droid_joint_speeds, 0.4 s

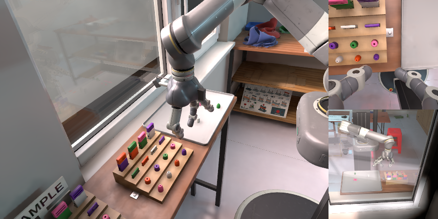R joints 37 56 89 115 148 -92 21, 479 196 119, 0 -2 -100, -17 -98 2, 40, tips 0 -32 176, 30 124 157, 0 31 179, -30 118 163. Torso joints 730. Camera 271 692 552, 40 -72 -56, -90 -44 -8

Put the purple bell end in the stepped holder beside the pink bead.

[0.54, -0.05, 0.29, 0.12, 0.19, -0.18, -0.23, 0.60, 0.000, -0.023, -0.002, 0.000, 0.000, 0.000, 0.000, 0.021, -0.002, 0.000, 0.007, -0.004, -0.002]
